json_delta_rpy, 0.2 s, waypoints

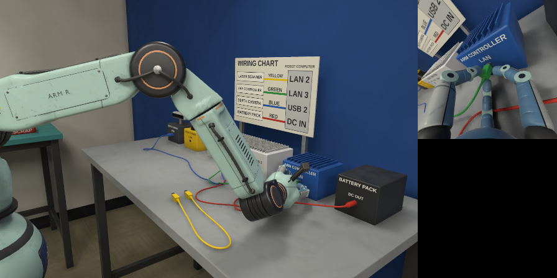R 693 -189 41, 90 40 -19, 0 -41 -91, 23, tips 0 -20 147, 17 10 146, -16 9 146. Base. Camera 18 -729 381, 56 79 -24, 82 -58 0

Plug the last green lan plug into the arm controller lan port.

{"arm": {"position": {"x": 0.4, "y": 0.5, "z": -0.8}, "rotation": {"roll": 0.1, "pitch": -0.1, "yaw": -0.6}, "grip": 0.18, "thumb": {"thumb_x": 0.0, "thumb_y": 0.9, "thumb_z": 0.1}, "index": {"index_x": 0.8, "index_y": 0.4, "index_z": 0.4}, "middle": {"middle_x": -3.3, "middle_y": 1.5, "middle_z": 0.8}}, "base": {"forward": 0.0, "left": 0.2, "turn_left": 0.0}}
